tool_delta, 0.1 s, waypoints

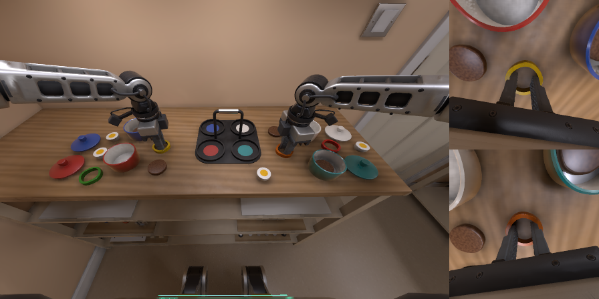R 208 382 346, 0 100 1, 12 1 -99, 23. L -223 381 366, 0 100 0, -19 0 98, 23. Base. Head 0 48. Camera 1277, 0 74 67, 100 0 0

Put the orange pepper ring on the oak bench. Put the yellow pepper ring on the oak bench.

R500500500500499500490 L500500500501499500490 B500500500 E495498
